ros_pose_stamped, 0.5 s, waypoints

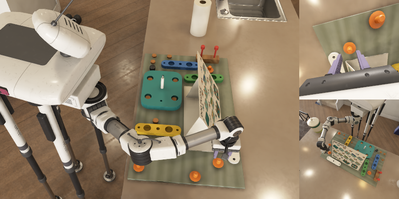R 841 7 85, 0 0 -100, -97 -25 0, 44. Base. Camera 742 -719 1226, -20 62 -76, 95 32 1
pose: {position: {x: 0.8411, y: 0.0067, z: 0.0848}, orientation: {x: -0.790, y: 0.612, z: 0.001, w: 0.000}}
gripper: {position: 0.0438}
base: {forward: 0.0000, left: 0.0000, turn_left: 0.000}

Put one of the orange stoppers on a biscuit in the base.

pose: {position: {x: 0.8405, y: 0.0066, z: 0.0715}, orientation: {x: -0.788, y: 0.616, z: 0.001, w: 0.001}}
gripper: {position: 0.0468}
